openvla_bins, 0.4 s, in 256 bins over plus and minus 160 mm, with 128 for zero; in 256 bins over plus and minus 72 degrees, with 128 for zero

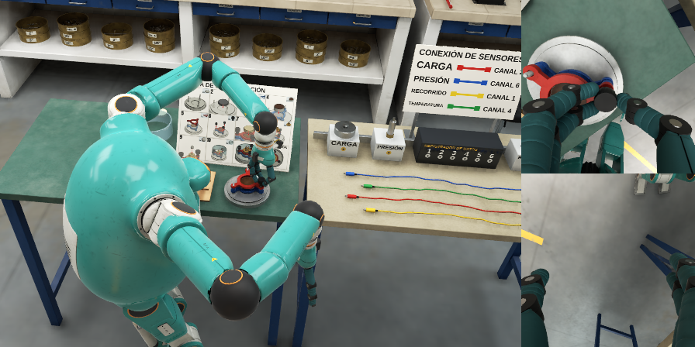R 98 273 1358, -5 75 66, -42 -62 67, 126, tips 0 -75 146, 12 74 147, -12 74 147. L 4 22 1748, -5 75 66, 66 52 -55, 16, tips 0 16 145, 12 -18 147, -12 -16 146. Base. Camera 1260, 4 -75 -66

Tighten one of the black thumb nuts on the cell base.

128 128 128 128 128 128 255 128 128 128 128 128 128 128 128 128 127 128 128 125 178 172 3 128 128 128 128 128 128 128 128 128 128 128 128
